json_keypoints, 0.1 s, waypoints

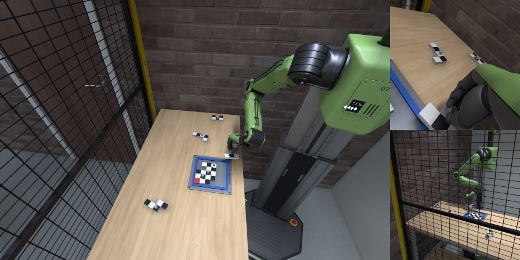R 69 -350 82, 3 -6 -100, -73 -68 2, 7, tips 16 36 125, 24 57 126, 7 57 126, -10 40 63. Base. Camera 717 -230 803, -65 -34 -67, -47 88 0
{"arm": {"points": [66.2, -342.9, 201.8, 79.1, -340.7, 81.8, 59.5, -358.9, 82.3], "thumb": [15.5, 35.5, 125.0], "index": [23.6, 57.3, 125.9], "middle": [6.7, 57.2, 125.5], "ring": [-10.0, 40.3, 62.7]}, "base": [0.0, 0.0, 0.000]}

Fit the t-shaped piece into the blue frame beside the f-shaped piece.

{"arm": {"points": [72.4, -342.5, 201.7, 81.6, -342.8, 81.7, 67.0, -356.5, 82.3], "thumb": [15.3, 39.6, 123.3], "index": [23.8, 55.8, 124.9], "middle": [6.6, 56.7, 124.5], "ring": [-10.0, 40.3, 62.6]}, "base": [50.1, 1.0, 0.038]}
